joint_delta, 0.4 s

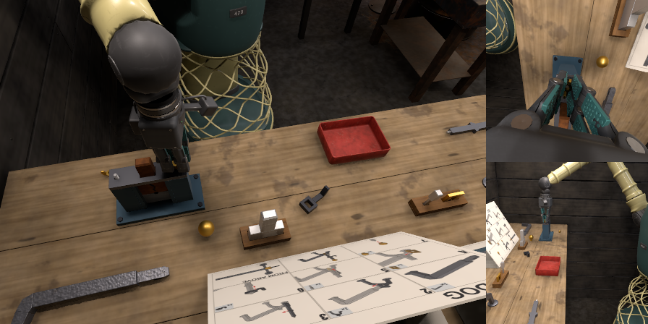R joints 156 24 4 100 -29 -59 -55, 722 -378 147, 0 -1 -100, 91 -42 1, 12. Torso joints 431. Base. Camera 1058 -406 629, -48 25 -84, 43 90 1

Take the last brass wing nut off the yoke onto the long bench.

R490579577497405450223488 T499 B500500500
